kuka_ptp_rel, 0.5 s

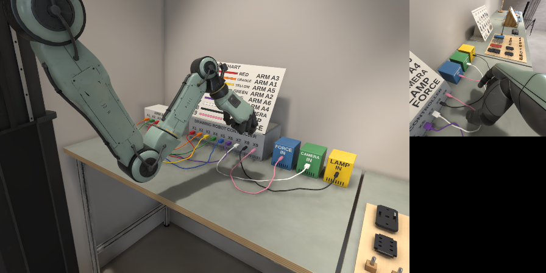R joints -59 21 122 -20 -109 76, 410 464 198, -4 55 -84, 94 -27 -21, 46, tips 20 11 147, 19 101 148, 8 53 90, -14 49 79. Torso joints 662. Base. Camera 514 -430 493, -24 90 -36, 96 27 4

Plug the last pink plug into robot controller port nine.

END
